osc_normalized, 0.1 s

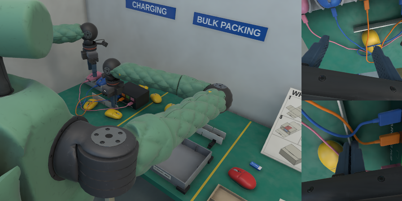R 654 62 38, 0 -1 -100, 95 -30 0, 1. L 723 221 163, 0 0 -100, -68 -74 0, 77. Base. Camera -251 -452 750, 79 27 -55, 35 -93 4

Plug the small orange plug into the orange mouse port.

[0.000, 0.000, 0.000, 0.000, 0.000, 0.000, 1.00, -0.027, 0.026, 0.029, -0.001, 0.000, -0.106, -0.49, 0.000, 0.000, 0.000]
